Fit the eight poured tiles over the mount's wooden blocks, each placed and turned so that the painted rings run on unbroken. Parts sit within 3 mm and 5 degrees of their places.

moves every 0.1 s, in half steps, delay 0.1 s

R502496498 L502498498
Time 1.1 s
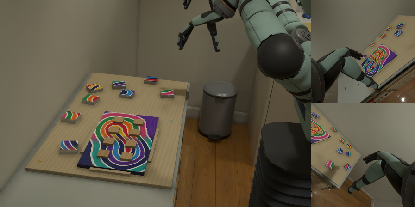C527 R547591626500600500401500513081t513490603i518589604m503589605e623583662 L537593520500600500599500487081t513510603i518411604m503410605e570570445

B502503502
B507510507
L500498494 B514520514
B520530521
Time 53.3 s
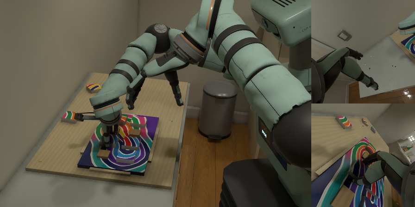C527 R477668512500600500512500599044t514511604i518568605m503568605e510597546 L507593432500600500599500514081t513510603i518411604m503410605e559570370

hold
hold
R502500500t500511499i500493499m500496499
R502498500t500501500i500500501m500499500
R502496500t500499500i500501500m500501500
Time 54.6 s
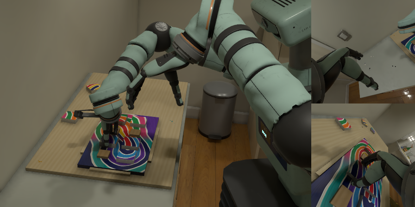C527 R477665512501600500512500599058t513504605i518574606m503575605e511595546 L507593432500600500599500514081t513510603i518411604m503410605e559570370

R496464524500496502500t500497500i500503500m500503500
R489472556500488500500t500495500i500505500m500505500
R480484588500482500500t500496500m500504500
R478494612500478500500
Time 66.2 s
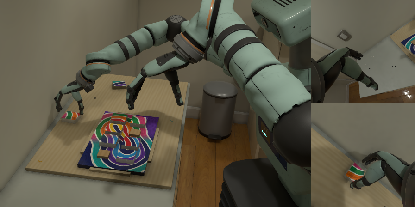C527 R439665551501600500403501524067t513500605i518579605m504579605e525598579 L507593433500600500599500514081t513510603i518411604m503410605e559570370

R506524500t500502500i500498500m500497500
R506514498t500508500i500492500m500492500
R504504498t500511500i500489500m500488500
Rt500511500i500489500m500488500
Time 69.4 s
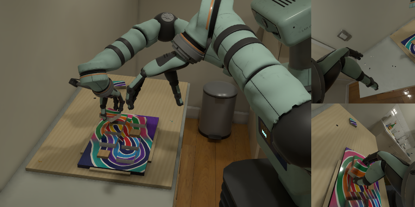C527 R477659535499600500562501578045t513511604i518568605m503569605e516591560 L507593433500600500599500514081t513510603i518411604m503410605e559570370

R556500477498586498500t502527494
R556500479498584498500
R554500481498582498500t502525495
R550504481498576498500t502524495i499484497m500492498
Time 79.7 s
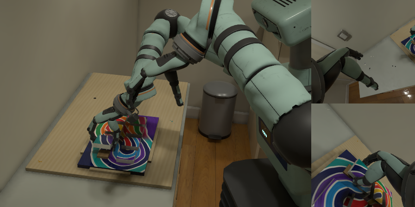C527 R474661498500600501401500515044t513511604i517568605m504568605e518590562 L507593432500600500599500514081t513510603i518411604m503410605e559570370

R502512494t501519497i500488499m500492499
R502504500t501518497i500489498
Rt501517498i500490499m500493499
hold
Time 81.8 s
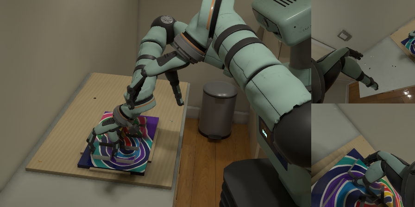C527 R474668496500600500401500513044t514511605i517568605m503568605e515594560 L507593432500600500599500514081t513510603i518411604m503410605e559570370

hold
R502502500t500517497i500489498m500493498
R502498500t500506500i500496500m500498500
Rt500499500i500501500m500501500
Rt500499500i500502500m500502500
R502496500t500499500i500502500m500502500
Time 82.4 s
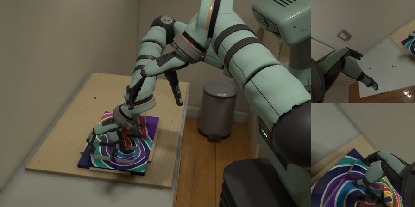C527 R474668496500600500401500513046t513509605i517568605m503568605e515594560 L507593433500600500599500514081t513510603i518411604m503410605e559570370

Rt500498500i500503500m500503500
R502492500t500495500i500505500m500505500
R502484500
R502466502500498500500t500497500i500502500
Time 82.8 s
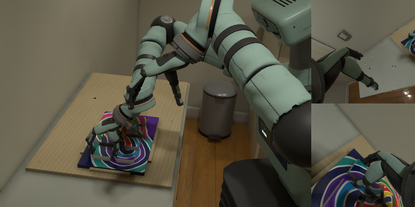C527 R474667496500600500401500513054t513506605i517573605m503573605e515594560 L507593433500600500599500514081t513510603i518411604m503410605e559570370

R502444502m500501500
R504422502
R510408500t500497500i500503500m500503500
R524406498t500492500i500509500m500509500
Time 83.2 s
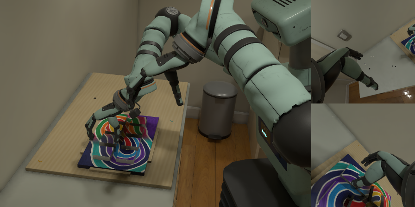C527 R474654497500600500401500512058t513504605i518574605m503575605e518588562 L507593433500600500599500514081t513510603i518411604m503410605e559570370

R536414493t500487499i500514499m500514500
R534444495t500488499i500512499m500512500
R524476498
R512492498
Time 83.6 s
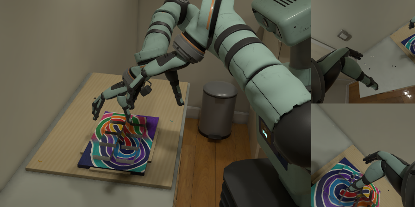C527 R480639496500600500401500512081t513491604i518589604m503588605e523579563 L507593432500600500599500514081t513510603i518411604m503410605e559570370

hold
hold
hold
hold
hold
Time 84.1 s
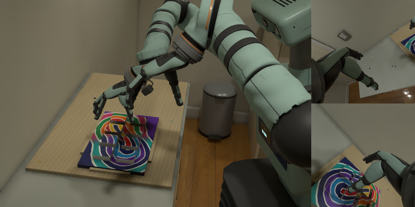C527 R481639496500600500401500512081t513490603i518588605m503589605e524578563 L507593433500600500599500514081t513510603i518411604m503410605e559570370

hold
hold
hold
hold
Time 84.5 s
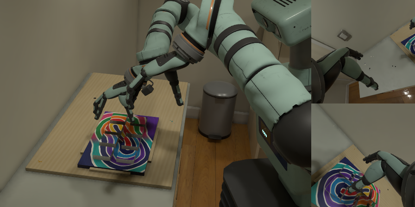C527 R481639496500600500401500512081t513489603i518588605m503589605e524578563 L507593433500600500599500514081t513510603i518411604m503410605e559570370

hold
hold
hold
hold
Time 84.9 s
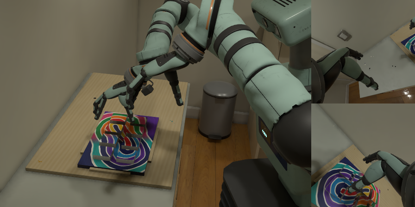C527 R481639496500600500401500512081t513489603i518588605m503589605e524578563 L507593433500600500599500514081t513510603i518411604m503410605e559570370

done
